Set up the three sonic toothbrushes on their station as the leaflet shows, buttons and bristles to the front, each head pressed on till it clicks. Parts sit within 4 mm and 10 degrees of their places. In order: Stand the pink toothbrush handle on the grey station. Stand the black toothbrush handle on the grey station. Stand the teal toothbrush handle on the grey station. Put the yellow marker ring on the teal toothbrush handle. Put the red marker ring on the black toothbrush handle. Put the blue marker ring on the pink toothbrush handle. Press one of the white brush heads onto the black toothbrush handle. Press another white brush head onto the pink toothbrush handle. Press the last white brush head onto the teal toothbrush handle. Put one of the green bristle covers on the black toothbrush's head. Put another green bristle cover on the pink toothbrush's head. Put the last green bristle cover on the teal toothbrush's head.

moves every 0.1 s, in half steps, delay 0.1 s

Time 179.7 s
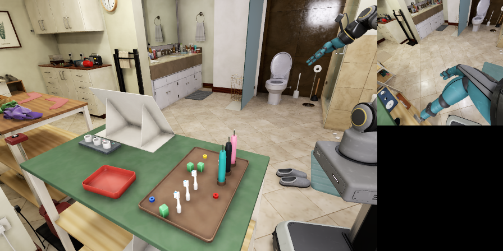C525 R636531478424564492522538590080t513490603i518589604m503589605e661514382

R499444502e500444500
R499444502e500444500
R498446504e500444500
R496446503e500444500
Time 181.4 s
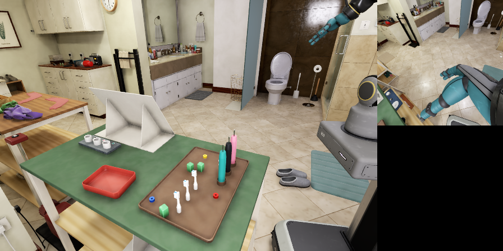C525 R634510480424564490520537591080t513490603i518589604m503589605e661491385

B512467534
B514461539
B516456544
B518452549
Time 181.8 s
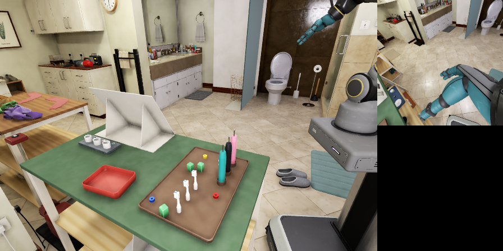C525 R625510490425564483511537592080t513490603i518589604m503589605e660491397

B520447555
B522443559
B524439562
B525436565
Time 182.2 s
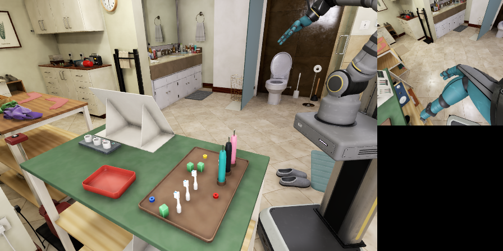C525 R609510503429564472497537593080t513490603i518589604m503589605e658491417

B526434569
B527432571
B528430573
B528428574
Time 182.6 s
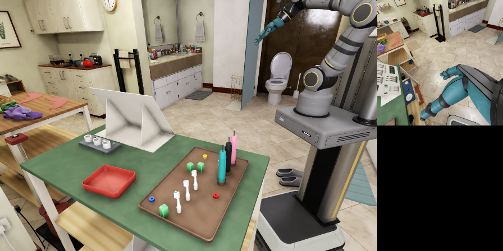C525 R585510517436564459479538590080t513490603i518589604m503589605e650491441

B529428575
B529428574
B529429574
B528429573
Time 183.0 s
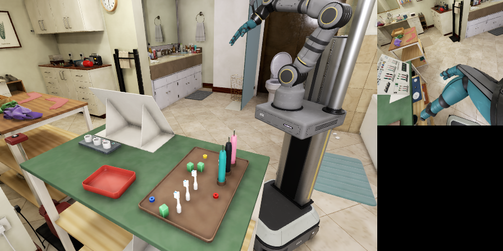C525 R557510526446564446461538584080t513490603i518589604m503589605e636491466

B527431572
B526433569
B525436566
B524439563
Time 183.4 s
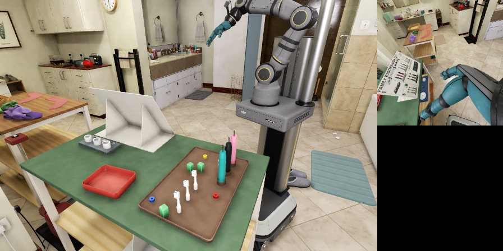C525 R528510530458564436444538574080t513490603i518589604m503589605e618491487

B523442560
B521446556
B518450551
B516455546
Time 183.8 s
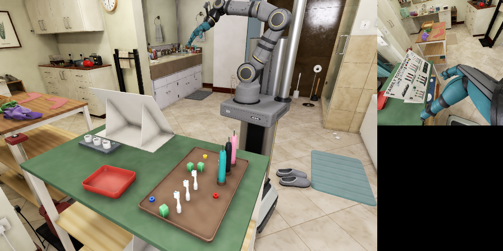C525 R503510527470564430432538563080t513490603i518589604m503589605e599491501

B515460541
B513466535
B510472529
B507478523
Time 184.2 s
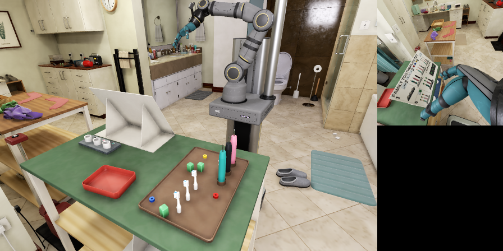C525 R486510523479564426425538555080t513490603i518589604m503589605e585491509

B505483517
B504490510
B502495504
B502492500
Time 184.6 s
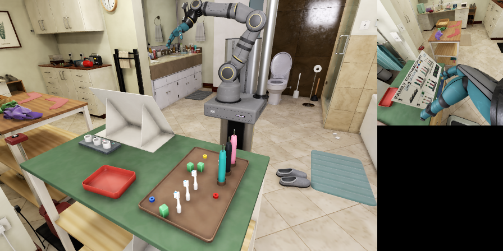C525 R480510521482564425422538551080t513490603i518589604m503589605e579491511

B505481500
B509467500
B512455500
B515446499
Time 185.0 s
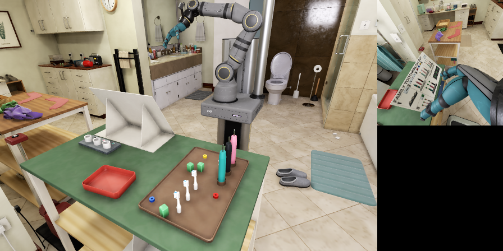C525 R473510522482564425422537551080t513490603i518589604m503589605e572491513

B517440500
B518437500
B517437500
B516440500
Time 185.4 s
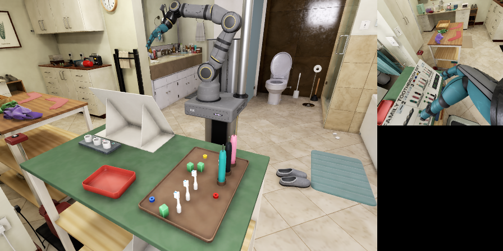C525 R449510529482564425422538551080t513490603i518589604m503589605e548491520

B515446500
B512455500
B509467500
B505480500
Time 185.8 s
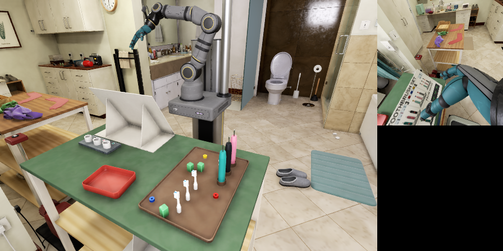C525 R426510535483564425423538551080t513490603i518589604m503589605e525491526

hold
hold
hold
hold
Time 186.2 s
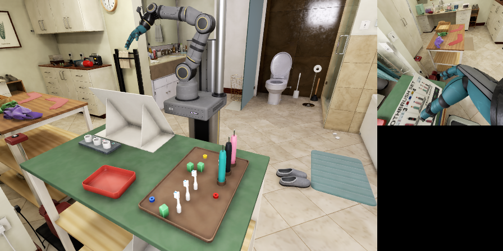C525 R421510536482564425422538551080t513490603i518589604m503589605e520491527

hold
hold
Ri499500500m500489500
Ri497500500m500467492
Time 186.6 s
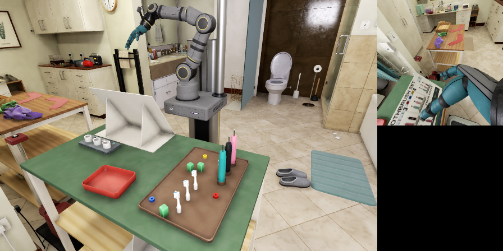C525 R421510536482564425422538551080t513490603i518589604m503589605e521491527

Ri496500500m501452473
Ri496500500m502459461
Rm502478465
hold
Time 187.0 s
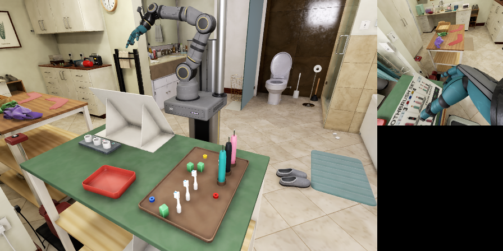C525 R421510536482564425422538551062t513490603i514589604m505539575e521491527

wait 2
Rm500500499
R495500497501498503500
R488498496503494506500
R481496492507490513500
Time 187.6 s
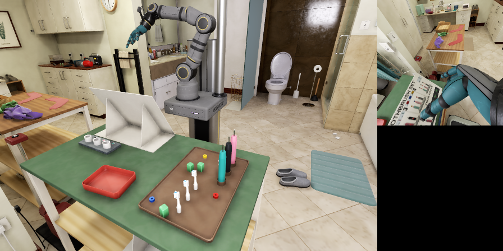C525 R421510536482564425422538551060t513490603i513588604m505537563e521491527

R472494489512486520500
R462492486517482527500
R453490482522478535500
R446488478526474541500
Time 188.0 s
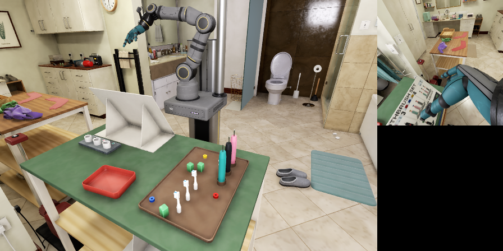C525 R418510535481567428416527547060t513489603i513588604m505537562e520491529

R439486474532472547500
R433482473536472551500
R426482469542474557500
R422480467546476561500
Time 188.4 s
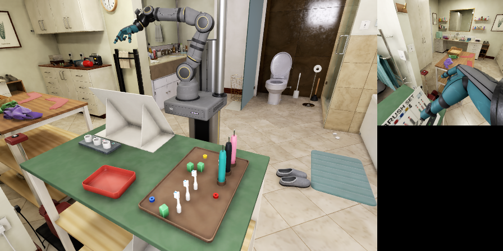C525 R408508532475573436406498535060t513489603i513588604m505537562e519490532

R421480464552480564500
R423480465558486565500
R425480466563494564500
R428484470569502562500
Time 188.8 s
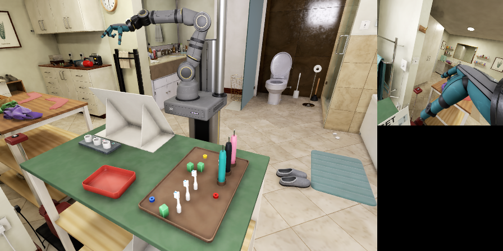C525 R395504527456577453411458516060t513489603i513588604m505537562e516489538

R433484473573510558500
R443476476573520555500e465494536
R458450482561530551500e467496537
R478420490534542546500e468498542
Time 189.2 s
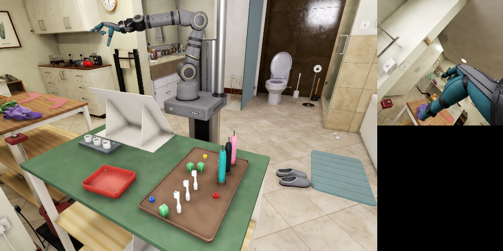C525 R383501524430570485430429495060t513489603i513588604m505537562e511488544

R497400505504550539500e470500547
R514402517482554529500e467502548
R527424526472556514500e461504547
R538458530468558496500e454506543
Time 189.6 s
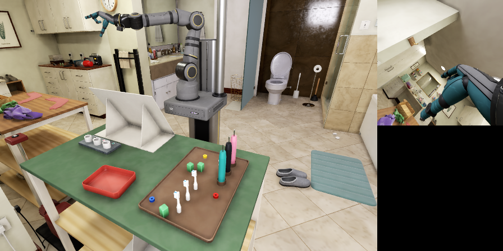C525 R381486524415552512448415502060t513489603i513588604m505537562e506487551

R548496528468556478500e447506540
R559532509472550460500e442504532
R571566445476528448500e439502517
R597596332481488447500e437496495
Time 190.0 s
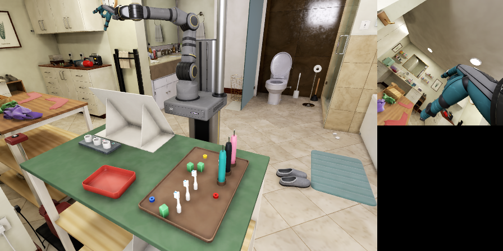C525 R388483529425561527448421533060t513489603i513588604m505537562e499488559

R648626212483442452500e444492472
R720650146483410459500e455488453
R791666150481398463500e470486438
R834664201474408468500e491482416
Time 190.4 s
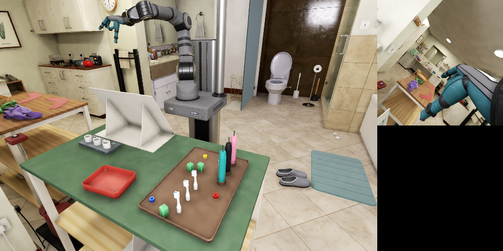C525 R410502492442581507423442526060t513489603i513588604m505537562e489488556

R825644264461434475500e516482395
R786620320451460478500
R746606360446480478500
R720604391447488476500
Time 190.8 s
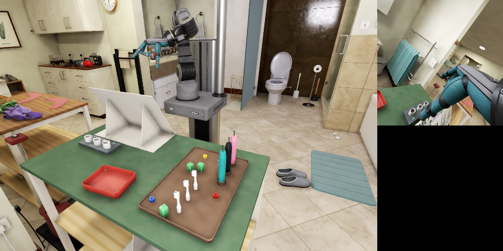C525 R461526448458586471410456500060t513489603i513588604m505537562e490485540

R706606418449492472500
R694610443453494473500
R682610466459496471500e581532426
R667610485463498471500
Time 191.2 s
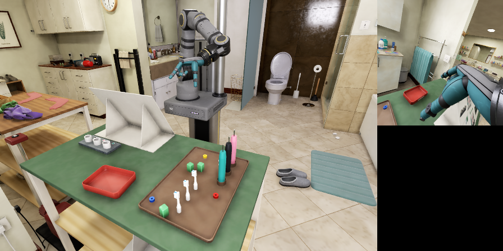C525 R497543431470579446405468506060t513489603i513588604m505537562e501487523

R648606503469498474500
R630600516473500474500
R613592522477500476500
R595582526482500479500
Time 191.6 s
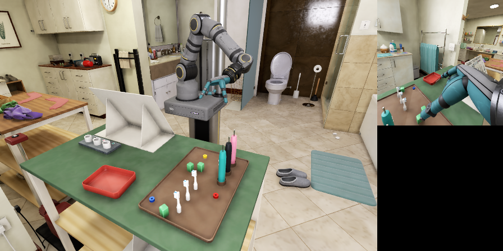C525 R523560430481570431402484510060t513489603i513588604m505537562e514493513

R578572528485500481500
R563560527488502484500
R547548523491502488500
R532534517493502492500
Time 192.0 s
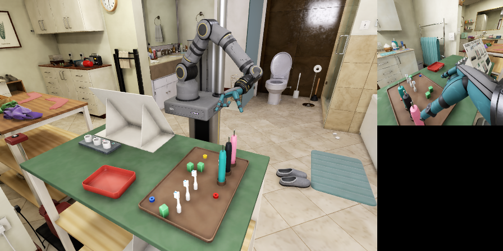C525 R538572434488565425401496511060t513489603i513588604m505537562e522498510

R518522512
hold
hold
hold
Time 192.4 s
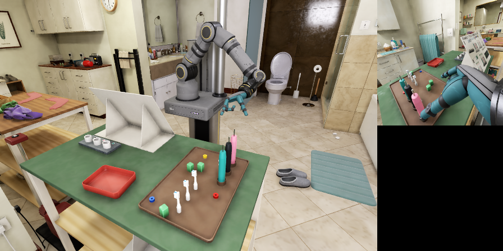C525 R543577436490563423401499513060t513489603i513588604m505537562e526501509

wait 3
R496498500
hold
R496498500
hold
hold
R496506495t500503501i500497501
R496518491t500508501i500491501
R494540474501500498500t500511501i500488501
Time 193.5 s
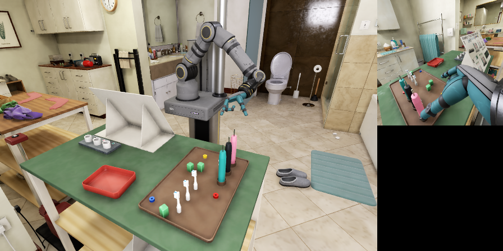C525 R542577436490563423401499512059t513490603i513587605m505537562e526501509

R491560457t500512501i500489500
R489574433t500511500
R487578418t500511500i500494499
R486566415t500504500i500498500
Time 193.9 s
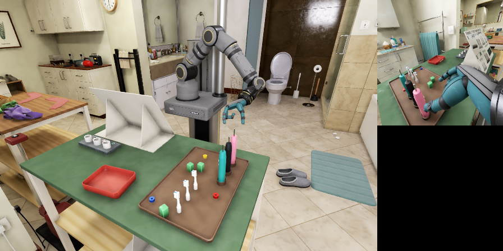C525 R541586430490563423401500513039t513503605i513573606m505537562e529506503

R486552424t501517498i501483498m500500498
R489532444t500502500i500497500m499500500
R494518465t500502500i500498500m500500501
Rm500500501
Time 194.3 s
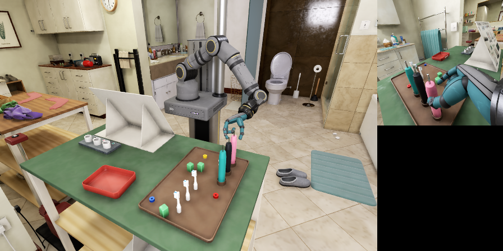C525 R540595419490563423401500513024t513513604i513564605m505537562e531516495

R497502494
hold
hold
hold
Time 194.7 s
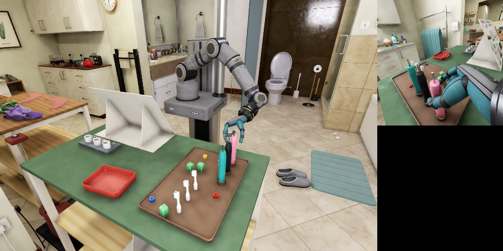C525 R539596416490563423401500512027t513512605i513566606m505537563e531517494

hold
Rt500506500i500495500
R500500500
Rt500506500i500495500
Rt500505500i500494500
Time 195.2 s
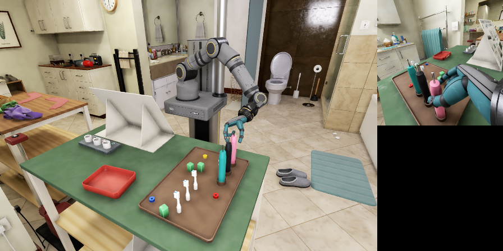C525 R539596415490563423401500512020t513516605i513562606m505537562e531517494

Rt500505500i500494500
Rt500505500i500494500
Rt500505500i500494500
Rt500505500i500498500
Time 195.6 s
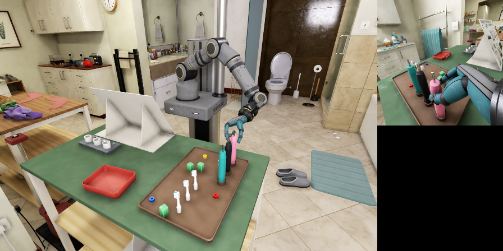C525 R540596415490563423401500512012t513521605i513556606m505537562e531518494

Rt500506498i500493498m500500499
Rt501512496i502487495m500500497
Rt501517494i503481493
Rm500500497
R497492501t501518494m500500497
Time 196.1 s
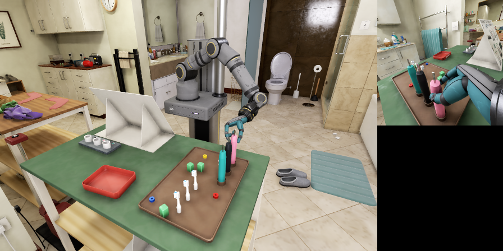C525 R540597416490563423401500512011t513522604i513554605m505537561e531518494

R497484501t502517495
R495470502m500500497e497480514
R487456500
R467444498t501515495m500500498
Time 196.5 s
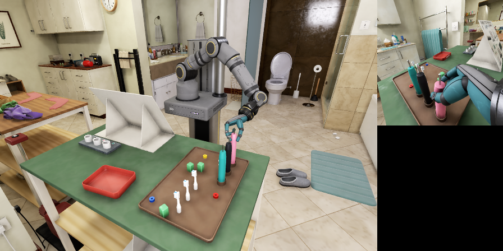C525 R540595416491563423401500512006t513525604i514552604m505537557e531516495

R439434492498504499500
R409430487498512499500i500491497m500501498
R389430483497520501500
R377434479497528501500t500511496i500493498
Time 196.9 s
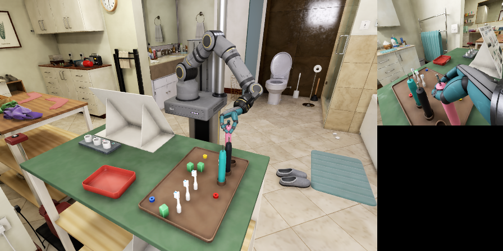C525 R532585415489563423401501514000t514531602i515544602m505538553e526509498

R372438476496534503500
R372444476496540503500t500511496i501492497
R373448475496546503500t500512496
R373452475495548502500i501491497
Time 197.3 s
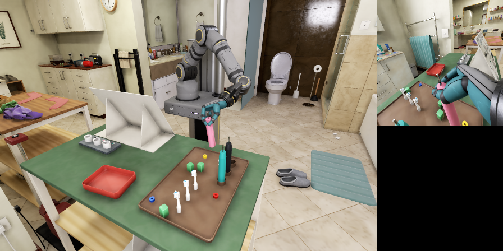C525 R511575411476561425405500531000t514532602i514544603m505538552e518504497

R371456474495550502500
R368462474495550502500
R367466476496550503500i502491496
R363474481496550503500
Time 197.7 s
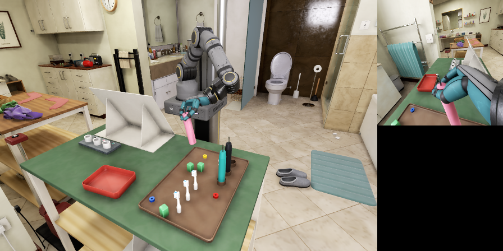C525 R490567407455559433417501556000t514532603i514544603m505538552e513507492

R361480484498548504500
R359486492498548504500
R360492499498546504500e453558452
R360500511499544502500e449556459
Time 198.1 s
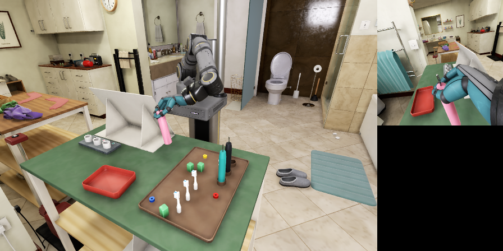C525 R467564404437557447436500577000t514532603i515543603m505538552e507514484

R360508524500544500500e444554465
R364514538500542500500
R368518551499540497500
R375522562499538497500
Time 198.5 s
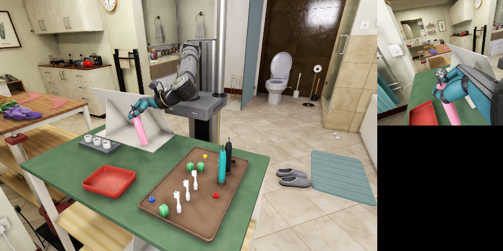C525 R444565408426557465458500591000t514532603i515543603m505538552e498523477

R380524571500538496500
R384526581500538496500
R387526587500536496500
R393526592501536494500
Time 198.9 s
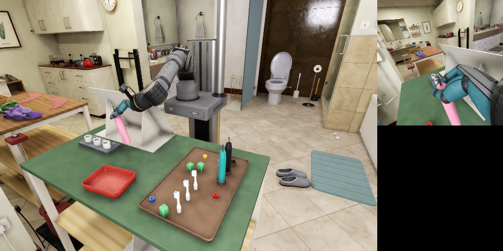C525 R424569419421558482478501598000t514532603i515543603m505538552e487526476

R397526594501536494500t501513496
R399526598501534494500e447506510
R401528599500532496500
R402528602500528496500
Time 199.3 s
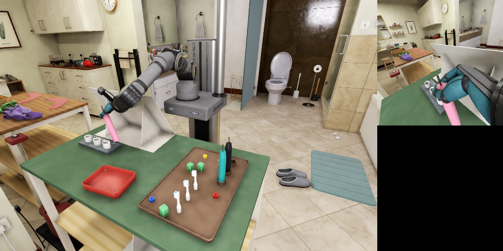C525 R406573435421561498498501600000t514532603i515543603m505538552e477527478

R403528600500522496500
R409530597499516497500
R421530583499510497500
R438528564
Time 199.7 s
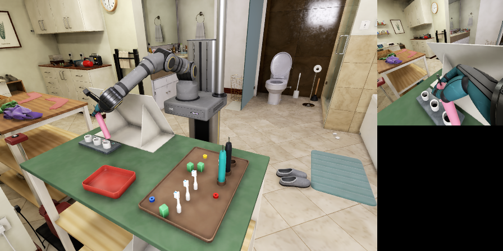C525 R390578451423563509512500599000t514533603i515544603m505539552e469527481

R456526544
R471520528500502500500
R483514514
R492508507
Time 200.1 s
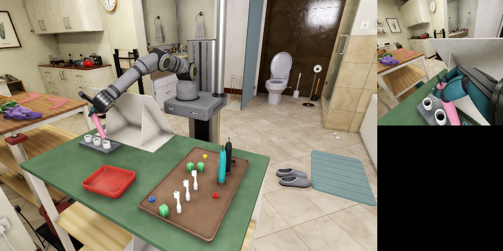C525 R382583460423563511515501599000t514533603i515544603m505539552e464527483

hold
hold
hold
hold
